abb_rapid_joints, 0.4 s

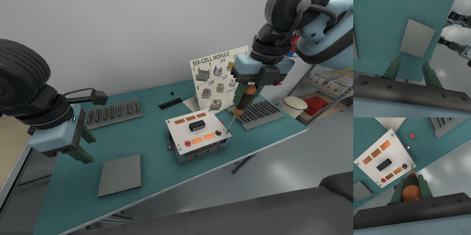R joints 129 52 -78 113 -73 108 -108, 431 -251 255, 0 -1 -100, -14 -99 1, 29. L joints 123 50 -79 128 105 -100 2, 372 195 193, -1 0 -100, -98 -21 1, 52. Torso joints 420. Base. Head -9 47. Camera 186 -12 477, 67 -10 -73, -15 -99 0
T_ROB_R: MoveAbsJ [129.2,52.3,-78.3,113.1,-73.0,107.8,-107.9], vmax, fine, tool0;
T_ROB_R: g_MoveTo 28.9;
T_ROB_L: MoveAbsJ [123.2,49.7,-79.3,128.4,105.1,-100.0,2.5], vmax, fine, tool0;
T_ROB_L: g_MoveTo 52.3;
Set_torso [419.8];
Set_base [0.0,0.0,0.0];
Set_head [-8.7,47.0];

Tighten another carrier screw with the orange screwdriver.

T_ROB_R: MoveAbsJ [129.2,52.7,-78.8,113.4,-73.2,107.2,-108.8], vmax, fine, tool0;
T_ROB_R: g_MoveTo 0.0;
T_ROB_L: MoveAbsJ [123.1,49.7,-79.3,128.4,105.1,-100.0,2.5], vmax, fine, tool0;
Set_base [0.0,0.1,0.0];
